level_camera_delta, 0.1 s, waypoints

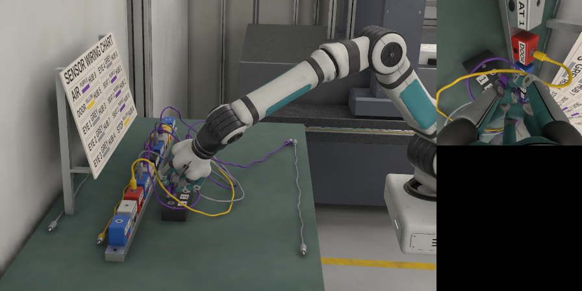R -106 652 1492, -52 74 42, -10 -54 83, 22, tips 0 23 109, 9 -2 144, -16 -18 82, -5 9 144, -23 -7 146. Base. Camera 738, 1 35 94, 100 -2 0

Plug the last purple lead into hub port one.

R502500500501500500497t500505491i494504496m503501511r506496496
